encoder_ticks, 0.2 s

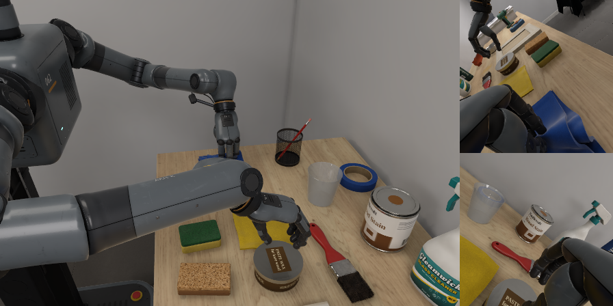R joints 30 88 -38 106 -121 42 -139, 575 -321 109, 14 -1 -99, 99 0 14, 34, tips 17 21 124, 26 72 124, 6 72 125, -15 72 121. L joints 38 43 -42 110 76 -73 -29, 511 47 65, -1 5 -100, -7 100 6, 3, tips 15 -35 124, 24 -54 126, 6 -55 125, -13 -48 121. Torso joints 730. Camera 392 -789 642, 14 82 -55, 99 -16 0
2386,3051,1615,3259,675,2524,463,34,17,21,124,26,72,124,6,72,125,-15,72,121,2486,2534,1565,3297,2907,1214,1715,3,15,-35,124,24,-54,126,6,-55,125,-13,-48,121,730

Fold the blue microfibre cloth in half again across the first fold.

2386,3051,1615,3258,675,2525,463,34,17,22,124,26,72,125,6,72,125,-14,72,121,2537,2555,1583,3323,2934,1140,1763,0,18,-53,118,23,-43,121,6,-48,122,-12,-47,121,730
